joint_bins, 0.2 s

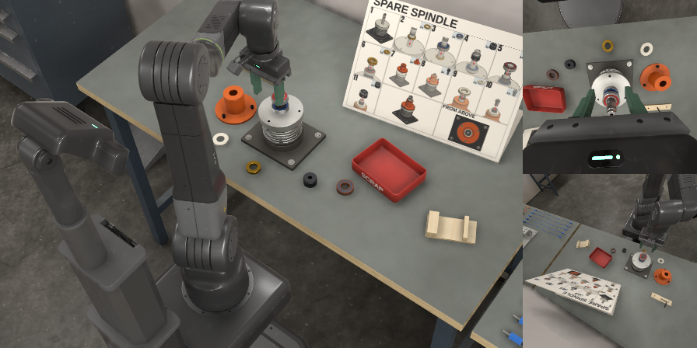R joints -29 14 93 0 74 29, 427 128 196, -1 0 -100, 0 100 0, 55. Torso joints 421. Base. Camera -405 -671 1349, 43 45 -78, 64 -77 -9

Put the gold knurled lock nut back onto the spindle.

117 123 160 127 100 141 126 128 128 128 128
